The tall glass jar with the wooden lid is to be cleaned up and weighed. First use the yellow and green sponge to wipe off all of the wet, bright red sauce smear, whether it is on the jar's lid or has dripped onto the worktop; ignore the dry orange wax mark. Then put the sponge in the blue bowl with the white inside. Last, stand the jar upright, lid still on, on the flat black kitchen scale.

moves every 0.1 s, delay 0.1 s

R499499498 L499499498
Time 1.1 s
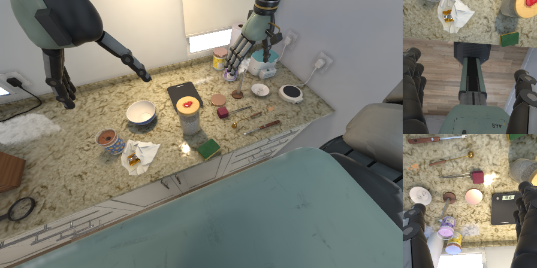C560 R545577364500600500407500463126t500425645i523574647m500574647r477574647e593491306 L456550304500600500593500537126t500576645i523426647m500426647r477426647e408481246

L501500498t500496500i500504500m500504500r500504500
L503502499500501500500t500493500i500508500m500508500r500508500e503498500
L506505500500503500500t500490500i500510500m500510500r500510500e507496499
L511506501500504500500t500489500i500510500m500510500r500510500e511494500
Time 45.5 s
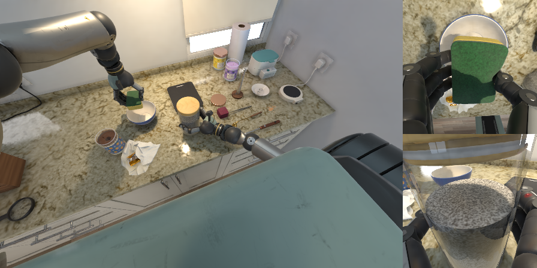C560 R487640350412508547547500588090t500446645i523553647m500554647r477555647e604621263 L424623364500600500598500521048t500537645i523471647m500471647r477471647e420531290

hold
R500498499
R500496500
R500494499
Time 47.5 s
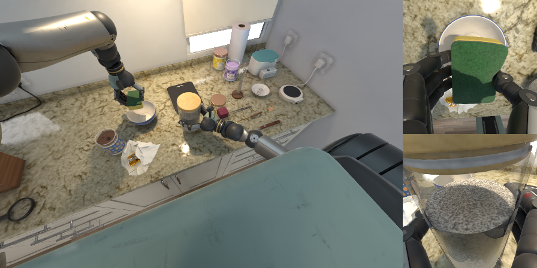C560 R488633350412509547548500588089t500447645i523553647m500554647r477555647e606620263 L424623364500600501598500520048t500537645i523471647m500471647r477471647e420531290

R510497494500503499500e507496494 L511496502503503500500
R514497494500504499500 L514495502504504499500
R517496493501504500500 L517495502504505499500
R519496491501504500500 L519496502505505499500
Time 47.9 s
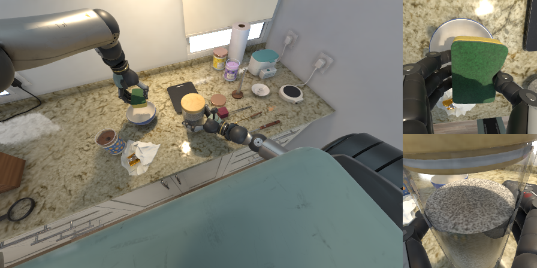C560 R493633348415509552552500586089t500447645i523553647m500554647r477555647e610618259 L430622366501600505599498515048t500537645i523471647m500471647r477471647e420529289

R521496490500505500500 L523497503506506499500
R523495490500506500500 L525497504506507499500
R524496489500506500500 L528497504507509499500
R525496490500506500500 L529498503507509499500
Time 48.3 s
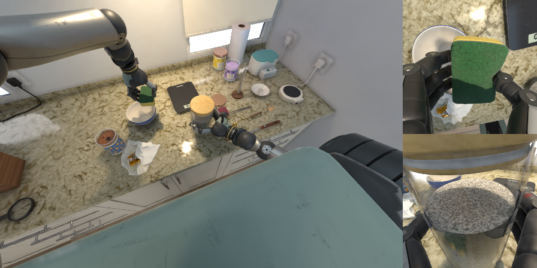C560 R504632344420508559559500581089t500447645i523553647m500554647r477555647e616613248 L442621369503599514600496502048t500537645i523471647m500471647r477471647e419527289

R526497489500507499500 L530499502507509499500
R526496488500507499500 L531501501508509499500
R525497489500506500500 L530503499508508499500
R524497491500506500500 L529505497507508499500
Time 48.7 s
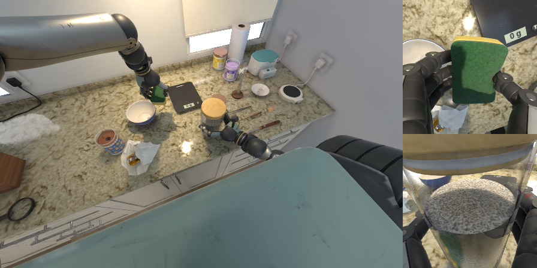C560 R516632341426509566567500575089t500447645i523553647m500554647r477555647e620606238 L455621371507597524599496489048t500537645i523471647m500471647r477471647e419527289

R522497491500506500500 L530507496507509498500
R520497491500505500500e507487486 L531510496508509498500
R517496491500504500500 L530511497508509499500
R513496493500503500500 L531510498507509499500
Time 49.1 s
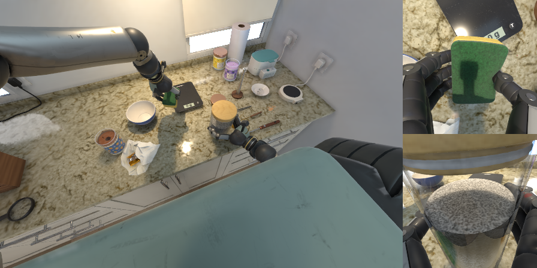C560 R525632338431509572572500569089t500447645i523553647m500554647r477555647e623601231 L469626371512593533597496475048t500537645i523471647m500471647r477471647e419529289

R510497494500503499500 L530511497507508499500
R508498495 L527513496507507499500
R505497496500502500500 L523512495506507499500
R502497497 L520510494505506499500
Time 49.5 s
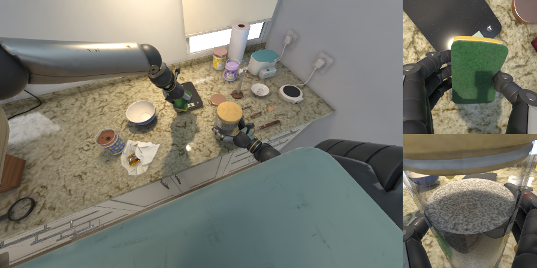C560 R529632336433509574574500567089t500447645i523553647m500554647r477555647e623598228 L480631370517590540594498465048t500537645i523471647m500471647r477471647e421532291

L517508494504505499500
L514507494504505499500
L511505496504504499500
L508504496
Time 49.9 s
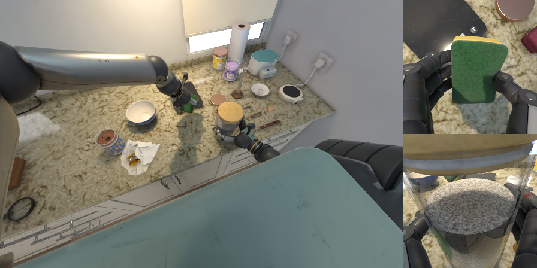C560 R529632336434509574575500566089t500447645i523553647m500554647r477555647e623598227 L488635369521587544591499458048t500537645i523471647m500471647r477471647e423536292

L506503496501502500500
L504501496501502500500
hold
L500499498
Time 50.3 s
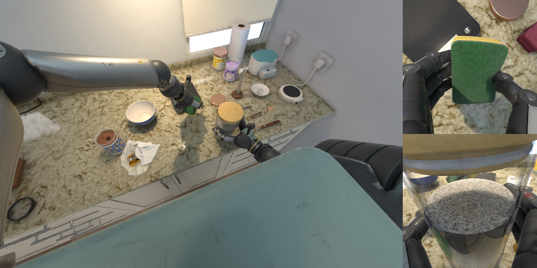C560 R529632336434509574575500567089t500447645i523553647m500554647r477555647e623598227 L490636368522587545590500456048t500537645i523471647m500471647r477471647e423536292

hold
hold
L501500499
L504502499
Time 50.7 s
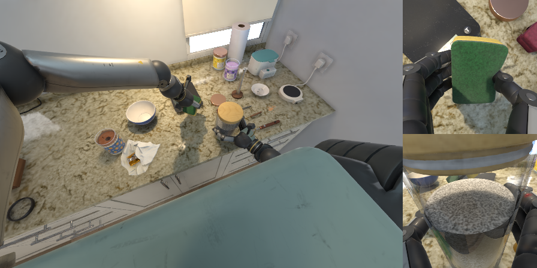C560 R529632336434509574575500567089t500447645i523553647m500554647r477555647e623598227 L490636368522587545590500456048t500537645i523471647m500471647r477471647e424537292

L508505501
L512507503
L514511505
L517515505
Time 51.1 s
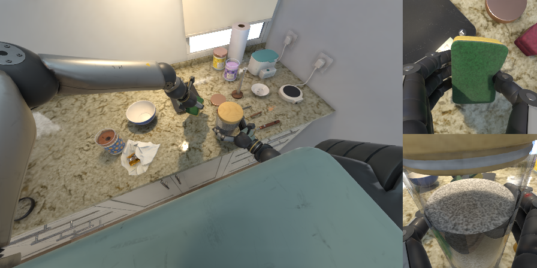C560 R529632336434509574575500567089t500447645i523553647m500554647r477555647e623598227 L495640370522587544590500456048t500537645i523471647m500471647r477471647e429540294

L516517505
L514519504
L510517502
L507513500
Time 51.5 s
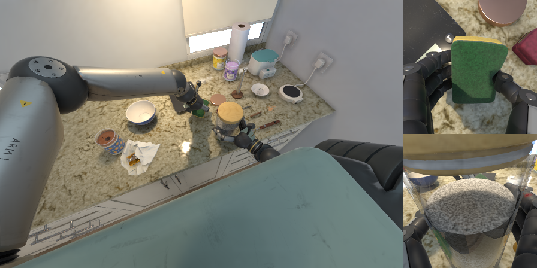C560 R529632336434509574575500567089t500447645i523553647m500554647r477555647e623598227 L501648372522587544590500456048t500537645i523471647m500471647r477471647e437547296

L504508500
L502507499
L500504499
L500502499
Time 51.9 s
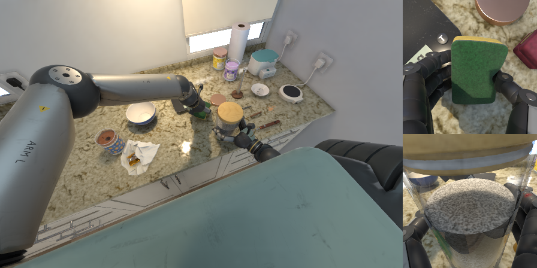C560 R529632336434509574575500567089t500447645i523553647m500554647r477555647e623598227 L503652373522587545590500456048t500537645i523471647m500471647r477471647e439550296

L501501500
L501500501
L502499503
L503499505
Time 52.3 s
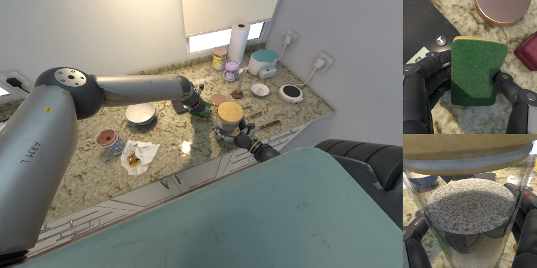C560 R529632336434509574575500567089t500447645i523553647m500554647r477555647e623598227 L504652374522587545590500456048t500537645i523471647m500471647r477471647e440551296

L504498508
L505498509
L505498508
L504499507
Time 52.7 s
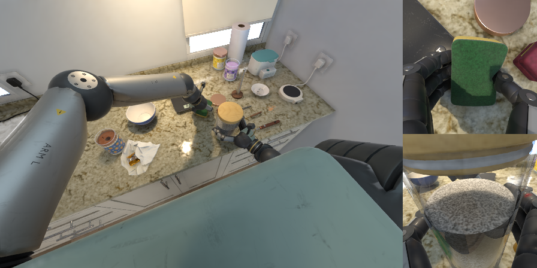C560 R529632336434509574575500567089t500447645i523553647m500554647r477555647e623598227 L506652379522587544590500456048t500537645i523471647m500471647r477471647e445553296

L502499505
L500499502
hold
L499499497
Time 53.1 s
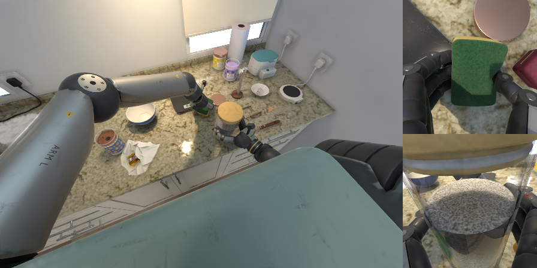C560 R529632336434509574575500567089t500447645i523553647m500554647r477555647e623598227 L506652380522587545590500456048t500537645i523471647m500472647r477471647e447554296

L498498494
L496498492
L495498489
L495498488
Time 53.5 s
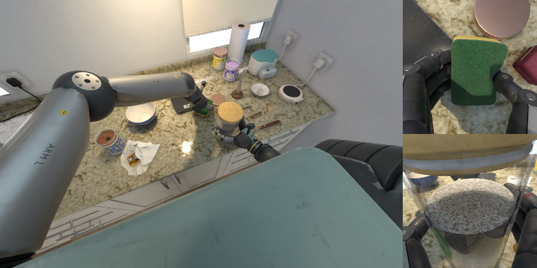C560 R529632336434509574575500567089t500447645i523553647m500554647r477555647e623598227 L506652378522587545590500456048t500537645i523471647m500471647r477471647e445553296

L495498489
L496498490
L497499493
L498499495
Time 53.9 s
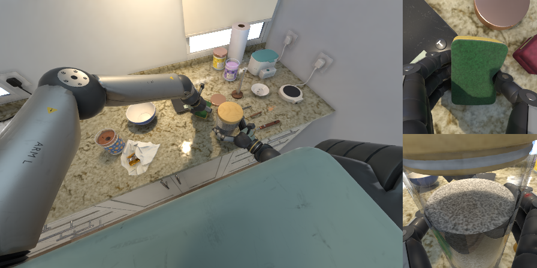C560 R529632336434509574575500567089t500447645i523553647m500554647r477555647e623598227 L504652374522587545590500456048t500537645i523471647m500471647r477471647e441551296

L499499498
L500499500
L501499504
L502499507
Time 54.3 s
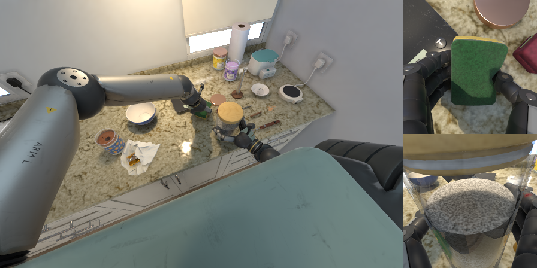C560 R529632336434509574575500567089t500447645i523553647m500554647r477555647e623598227 L504652375522587545590500456048t500537645i523471647m500471647r477471647e442551296

L504499508
L505499508
L504499508
L504499506
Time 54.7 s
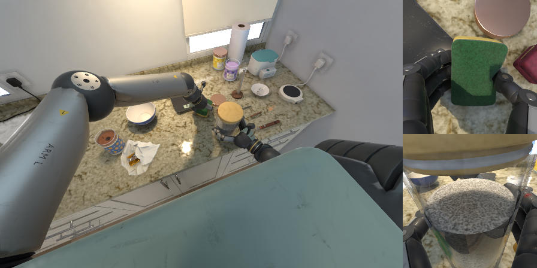C560 R529632336434509574575500567089t500447645i523553647m500554647r477555647e623598227 L506652379522587545590500456048t500537645i523471647m500471647r477471647e445553296

L502499504
L501499502
L500499500
hold
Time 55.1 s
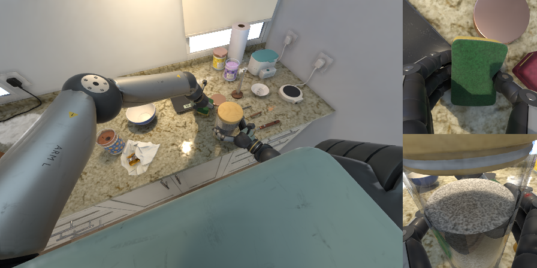C560 R529632336434509574575500567089t500447645i523553647m500554647r477555647e623598227 L507652381522587545590500456048t500537645i523471647m500471647r477471647e449554296

hold
L499497498
L498495498500499500500
L498491497500498500500
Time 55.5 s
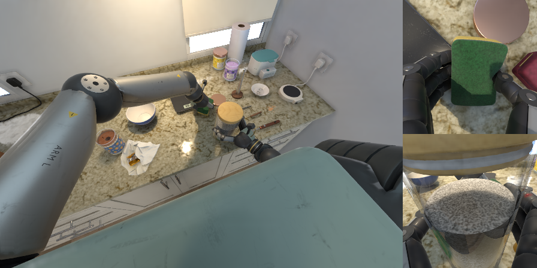C560 R529632336434509574575500567089t500447645i523553647m500554647r477555647e623598227 L507652381522587545590500456048t500537645i523471647m500471647r477471647e448554296

L498488495499498500500
L496485493498498500500
L493483492497497500500
L489479491497496500500
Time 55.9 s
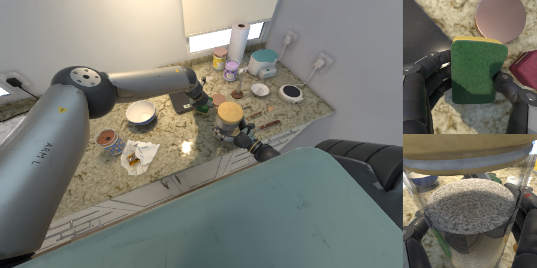C560 R529632336434509574575500567089t500447645i523553647m500554647r477555647e623598227 L505646379520588543591499460048t500537645i523471647m500471647r477471647e446549296

L486478491496496500500
L482479490496495501500
L478480489496495501500
L474482488496496501500
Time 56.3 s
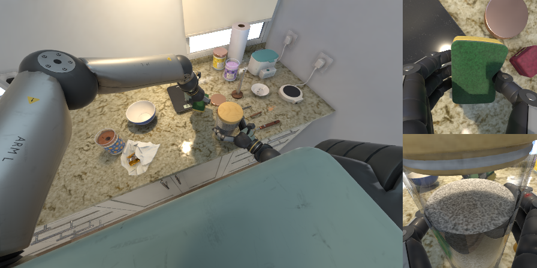C560 R529632336434509574575500567089t500447645i523553647m500554647r477555647e623598227 L499639376517590540594498465048t500537645i523471647m500471647r477471647e442543296

L472484488496496500500
L472487489497496500500
L474491491497496500500
L478493493497497501500
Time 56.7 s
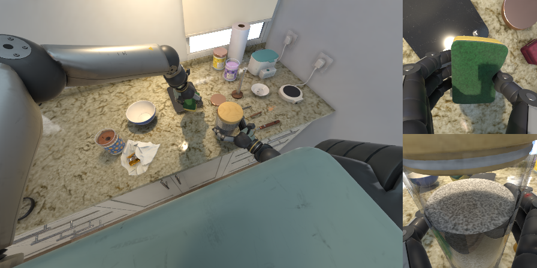C560 R529632336434509574575500567089t500447645i523553647m500554647r477555647e623598227 L486632372514592536596496472048t500537645i523471647m500471647r477471647e430536294

L483495493498498500500
L488496495499499500500
L492497496
hold
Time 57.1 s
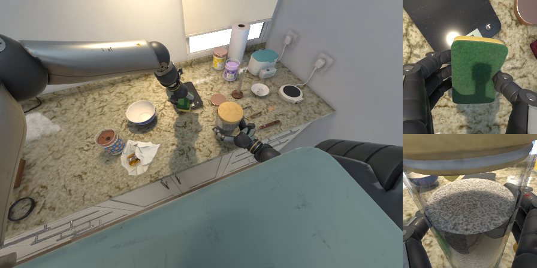C560 R529632336434509574575500567089t500447645i523553647m500554647r477555647e623598227 L481631370513593534596496474048t500537645i523471647m500471647r477471647e426535293

hold
hold
L497498498499499500500
L494497498
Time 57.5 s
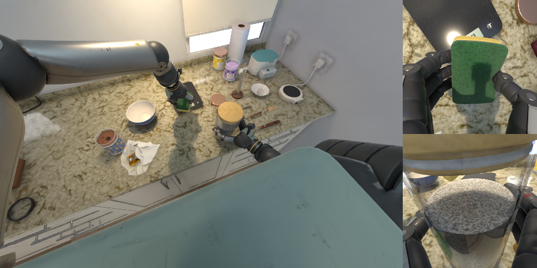C560 R529632336434509574575500567089t500447645i523553647m500554647r477555647e623598227 L480631370513593534597496474048t500537645i523471647m500471647r477471647e426534292

L490495498499499500500
L485494497499498500500
L479493497498497500500
L474492496497496500500
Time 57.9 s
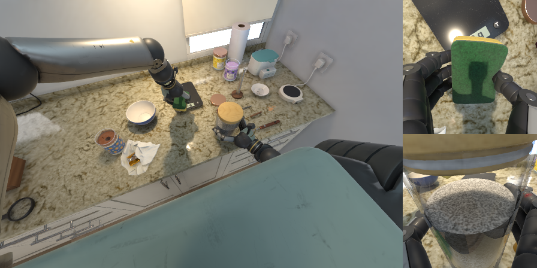C560 R529632336434509574575500567089t500447645i523553647m500554647r477555647e623598227 L475629370512594532597496477048t500537645i523471647m500471647r477471647e424533292

L471492495497496501500
L468492494496495501500
L467491493495494501500
L464491494495494501500
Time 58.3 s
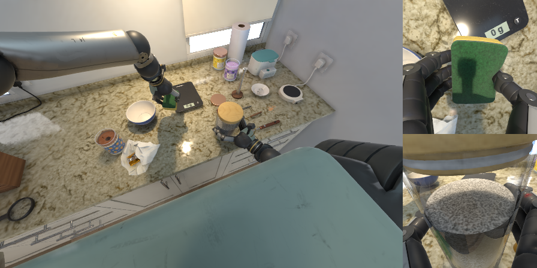C560 R529632336434509574575500567089t500447645i523553647m500554647r477555647e623598227 L461626368508596527599496485048t500537645i523471647m500471647r477471647e417530289

L461491495494493501500
L459492496493492501500
L462494496493492501500
L467496495494492501500
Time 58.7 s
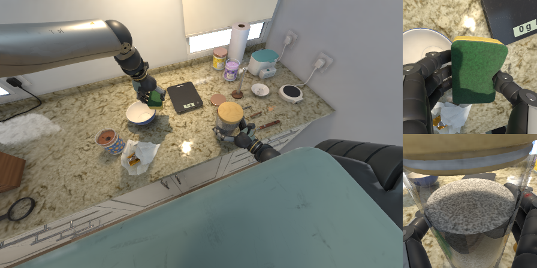C560 R529632336434509574575500567089t500447645i523553647m500554647r477555647e623598227 L444623366505598518600496497048t500537645i523471647m500471647r477471647e413528287

L471499495494492501500
L473502496493492501500
L477506497493492501500
L482508497494492501500
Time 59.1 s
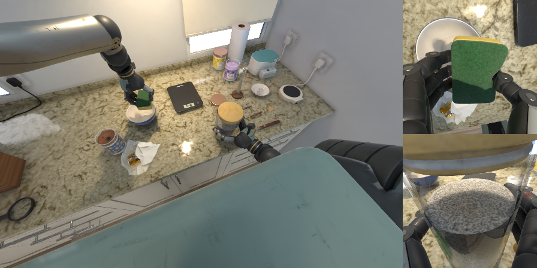C560 R529632336434509574575500567089t500447645i523553647m500554647r477555647e623598227 L434624365502599510600497508048t500537645i523471647m500471647r477471647e414529288

L485511497493491501500
L488514497494492501500
L491516497497495501500
L492519497
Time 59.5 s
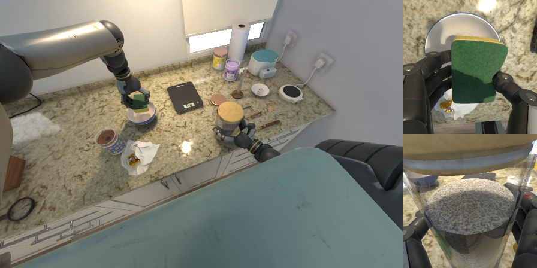C560 R529632336434509574575500567089t500447645i523553647m500554647r477555647e623598227 L427631365500600501598500520048t500537645i523471647m500471647r477471647e421537291

L494520497
L496519497500500500500
L498518498
L500516499
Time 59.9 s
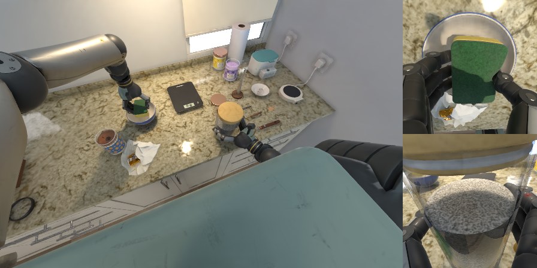C560 R529632336434509574575500567089t500447645i523553647m500554647r477555647e624598227 L426640365500600500598500521048t500537645i523471647m500471647r477471647e422542292

L500514498
L499512498
L499510498
L500508498
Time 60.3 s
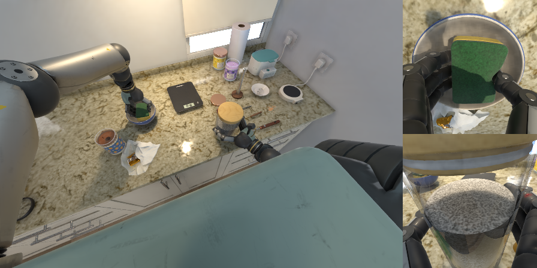C560 R529632336434509574575500567089t500447645i523553647m500554647r477555647e623598227 L426645365500600500598500521048t500537645i523471647m500471647r477471647e422546293

L499504498
L499502498
Lt500499500i500497500m500497500r500497500
Lt500506500i500489500m500488500r500489500
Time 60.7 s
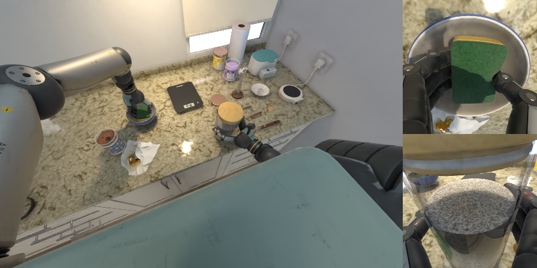C560 R529632336434509574575500567089t500447645i523553647m500554647r477555647e623598227 L426647365500600500598500520049t500537645i523471647m500471647r477471647e423548293

Lt500511500i500484500m500483500r500483500
Lt500510499i500485499m500485499r500485499
Lt500508499
Lt500504499i500496499m500496499r500496499
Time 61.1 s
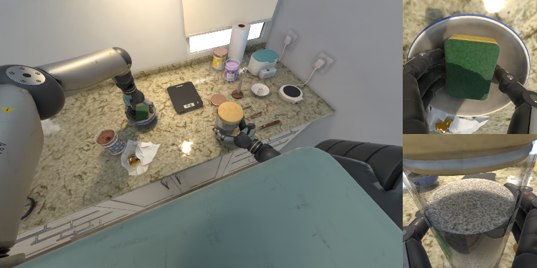C560 R529632336434509574575500567089t500447645i523553647m500554647r477555647e623598227 L426647365500600500598500520074t500546645i523455647m500455647r477455647e423548293

Li500499500m500499500r500499500
hold
hold
Lm500501500
